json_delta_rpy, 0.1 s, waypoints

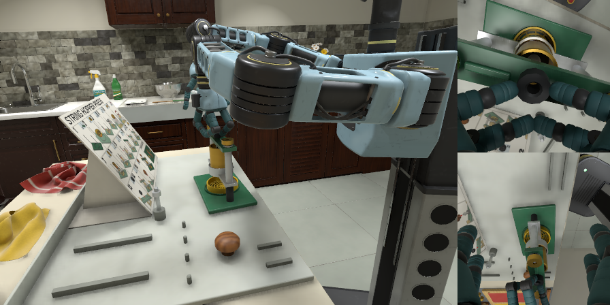R 528 -71 240, -10 24 -97, -92 -38 0, 112, tips 18 -66 131, 19 66 131, -19 66 131, -19 -66 131. L 468 102 174, 0 0 -100, -69 72 0, 25, tips 19 20 109, 19 -21 109, -19 -6 108, -19 6 108. Base. Camera 295 754 377, 19 -92 -34, -98 -18 -4

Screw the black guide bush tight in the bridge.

{"right": {"position": {"x": -0.4, "y": -0.4, "z": 0.2}, "grip": 0.99, "thumb": {"thumb_x": -0.1, "thumb_y": 0.0, "thumb_z": 0.0}, "index": {"index_x": 0.0, "index_y": -0.1, "index_z": 0.1}, "middle": {"middle_x": 0.0, "middle_y": -0.4, "middle_z": 0.1}, "ring": {"ring_x": 0.0, "ring_y": 0.4, "ring_z": 0.1}}, "left": {"position": {"x": -1.0, "y": -1.0, "z": 1.2}, "rotation": {"roll": 0.0, "pitch": 0.0, "yaw": -0.7}, "grip": 0.09, "thumb": {"thumb_x": 0.0, "thumb_y": -1.0, "thumb_z": 0.0}, "index": {"index_x": 0.0, "index_y": 1.5, "index_z": -1.0}, "middle": {"middle_x": 0.0, "middle_y": 1.0, "middle_z": 0.0}, "ring": {"ring_x": 0.0, "ring_y": -1.0, "ring_z": 0.0}}, "base": {"forward": -0.5, "left": 0.0, "turn_left": 0.0}}
